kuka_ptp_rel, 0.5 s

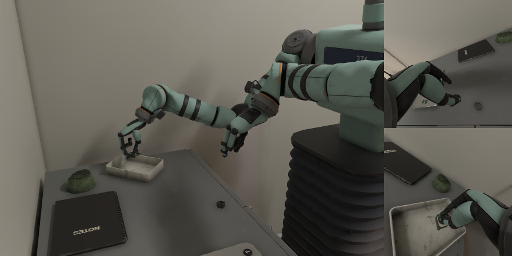R joints 50 3 33 73 155 90 148, 652 -284 57, 4 22 -97, 99 -15 0, 0, tips 14 31 104, 15 47 105, 5 38 52. L joints 91 41 -81 120 81 -113 167, 472 24 167, 16 -24 -96, -91 -41 -5, 20, tips 13 -14 105, 13 -57 105, 5 -36 63. Torso joints 242. Camera 800 597 460, -35 -87 -34, -93 38 0

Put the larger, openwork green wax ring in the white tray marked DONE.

R: PTP_REL {A1 10.44, A2 3.80, A3 14.59, A4 -12.53, A5 5.75, A6 5.28, A7 -9.00}
L: PTP_REL {A1 -32.49, A2 -12.51, A3 14.39, A4 -7.17, A5 -25.73, A6 -12.42, A7 4.34}
L: GRIP(8.7)
L: SET_thumb({thumb_x 0.1, thumb_y -5.3, thumb_z 0.1})
L: SET_index({index_x 0.2, index_y 3.8, index_z 0.0})
L: SET_middle({middle_x 0.0, middle_y -1.1, middle_z -0.3})
